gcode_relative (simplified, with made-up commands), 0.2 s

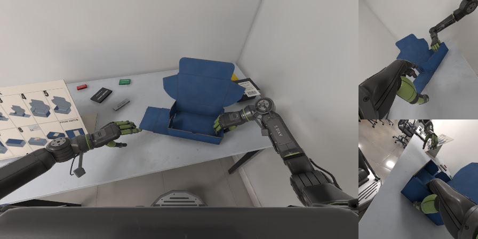R 428 -202 823, -1 17 -98, -1 98 17, 3, tips 15 40 125, 21 60 125, 5 57 125, -13 55 121, -27 53 109. L 364 209 890, 31 -50 -81, -42 69 -59, 74, tips 16 -3 124, 21 -107 124, 4 -76 126, -13 -90 122, -28 -92 108. Base. Head 0 55. Camera 94 1 1416, 57 0 -82, 0 -100 0

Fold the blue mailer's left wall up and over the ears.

T1 G91 G1 X4.9 Y-16.0 Z-0.4 A-0.1 B0.0 C5.6 S0.0
T2 G91 G1 X-20.2 Y8.2 Z-9.9 A-2.0 B-1.2 C0.5 S73.7
